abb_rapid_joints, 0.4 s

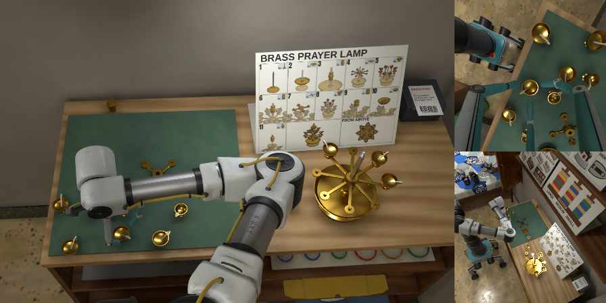R joints 73 32 -90 131 71 -93 104, 401 -17 60, 0 0 -100, 99 -10 0, 54, tips 0 -34 199, 29 17 199, -29 17 199. Torso joints 366. Base. Camera -124 -221 1183, 55 -6 -83, -7 -100 3
MoveAbsJ [72.7,32.2,-89.9,131.2,70.9,-93.3,104.3], vmax, fine, tool0;
g_MoveTo 54.2;
Set_thumb [0.0,-33.6,199.3];
Set_index [29.0,16.8,199.2];
Set_middle [-28.7,16.8,199.2];
Set_torso [366.3];
Set_base [0.0,0.0,0.0];

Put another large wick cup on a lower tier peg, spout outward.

MoveAbsJ [70.4,32.2,-91.8,129.6,67.5,-91.7,103.1], vmax, fine, tool0;
g_MoveTo 44.2;
Set_thumb [0.0,-27.5,199.3];
Set_index [25.0,14.8,199.1];
Set_middle [-24.7,14.8,199.2];
Set_base [0.0,-0.1,0.0];
